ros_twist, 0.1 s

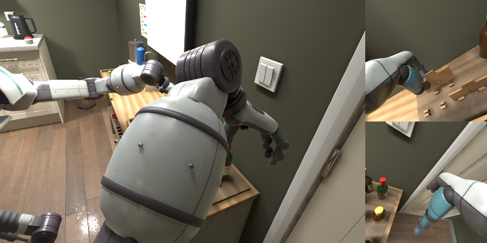R 852 -172 1069, 0 0 -100, 100 0 0, 119, tips 21 -13 152, 30 130 154, 6 130 155. L 792 356 887, 7 2 -100, -96 -26 -7, 0, tips 21 -47 153, 30 -67 154, 5 -67 155. Base. Camera 636 -504 1397, 16 83 -54, 99 -17 4

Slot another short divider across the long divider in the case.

right_twist: {linear: {x: 0.000, y: 0.000, z: 0.000}, angular: {x: 0.00, y: 0.00, z: 0.00}}
right_gripper: {position: 0.119}
right_thumb: {thumb_x: 0.000, thumb_y: 0.000, thumb_z: 0.000}
right_index: {index_x: 0.000, index_y: 0.000, index_z: 0.000}
right_middle: {middle_x: 0.000, middle_y: 0.000, middle_z: 0.000}
left_twist: {linear: {x: -0.030, y: -0.020, z: 0.189}, angular: {x: -0.01, y: -0.05, z: -0.45}}
left_gripper: {position: 0.000}
left_thumb: {thumb_x: 0.000, thumb_y: 0.000, thumb_z: 0.000}
left_index: {index_x: 0.000, index_y: 0.000, index_z: 0.000}
left_middle: {middle_x: 0.000, middle_y: 0.000, middle_z: 0.000}
cmd_vel: {linear: {x: 0.000, y: 0.000}, angular: {z: 0.00}}
